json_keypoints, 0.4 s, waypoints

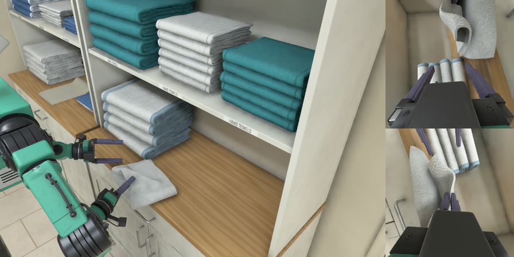R 366 -125 50, 94 34 -5, 19 -40 90, 5. L 417 26 73, 82 -55 -14, -12 8 -99, 80. Camera -37 -865 810, 58 60 -55, 72 -69 0
{"right": {"points": [252.8, -165.3, 56.0, 363.2, -119.9, 38.6, 368.0, -129.9, 60.8]}, "left": {"points": [318.2, 92.8, 89.6, 410.9, 30.6, 23.1, 422.4, 22.3, 122.1]}}

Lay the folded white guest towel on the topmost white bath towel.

{"right": {"points": [241.8, -160.4, 49.0, 352.6, -119.3, 25.9, 356.5, -124.1, 45.0]}, "left": {"points": [318.0, 92.8, 89.7, 410.8, 30.6, 23.2, 422.2, 22.3, 122.2]}}
